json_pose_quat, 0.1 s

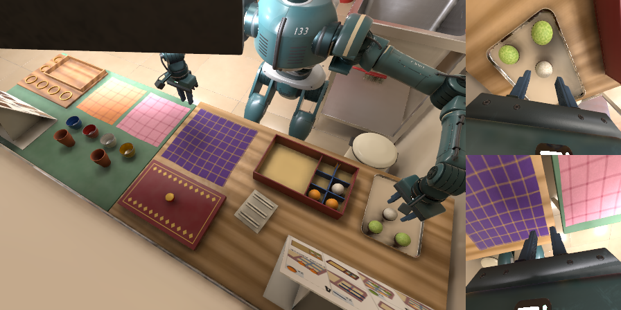R 382 -265 122, 0 0 -100, 0 -100 0, 26. L 411 551 67, 0 0 -100, -66 -75 0, 50. Base. Camera 860 268 785, -44 -31 -85, -51 86 -5
{"right": {"position": [0.382, -0.265, 0.122], "rotation": [0.001, 1.000, 0.000, 0.000], "gripper": 0.026}, "left": {"position": [0.411, 0.551, 0.067], "rotation": [0.000, -0.937, 0.350, 0.002], "gripper": 0.050}, "base": [0.000, 0.000, 0.000]}

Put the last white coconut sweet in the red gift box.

{"left": {"position": [0.413, 0.549, 0.047], "rotation": [0.001, -0.937, 0.350, 0.002]}}
